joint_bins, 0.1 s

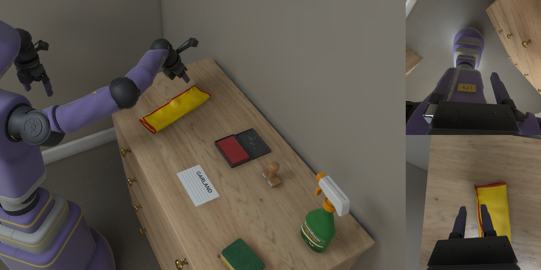R joints -41 123 43 67 98 -63 33, 487 -416 934, 42 -22 -88, -47 -88 0, 26. L joints 120 8 -69 114 119 -102 113, 225 -34 988, 0 0 -100, 0 -100 0, 68. Torso joints 235. Camera -471 -773 1756, 65 19 -74, 30 -95 1

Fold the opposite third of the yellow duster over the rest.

146 120 126 147 125 112 137 99 128 128 128 128 128 128 128 255 128
